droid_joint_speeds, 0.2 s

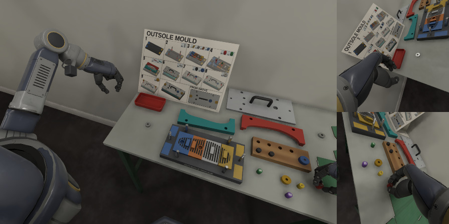R joints 83 43 -61 87 70 -88 -59, 431 -391 35, 0 0 -100, 71 71 0, 9, tips 15 33 125, 24 57 126, 7 57 125, -10 43 56, -22 41 51. L joints 71 64 -54 79 83 -92 -47, 486 401 163, 0 0 -100, -71 71 0, 24, tips 15 -27 125, 23 -66 125, 7 -66 125, -10 -40 66, -21 -39 59. Torso joints 570. Base. Camera 105 26 606, 60 22 -77, 34 -94 0

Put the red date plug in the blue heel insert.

[-0.04, -0.01, -0.02, 0.59, -0.11, -0.08, 0.74, 1.00, 0.000, 0.000, 0.000, 0.000, 0.000, 0.000, 0.000, 0.000, 0.000, 0.000, 0.000, 0.000, 0.000, 0.000, 0.000, 0.00, 0.00, 0.00, 0.00, 0.00, 0.00, 0.00, 0.75, 0.000, 0.000, 0.000, 0.000, 0.000, 0.000, 0.000, 0.000, 0.000, 0.000, 0.000, 0.000, 0.000, 0.000, 0.000, -0.002, 0.000, 0.000, 0.00]
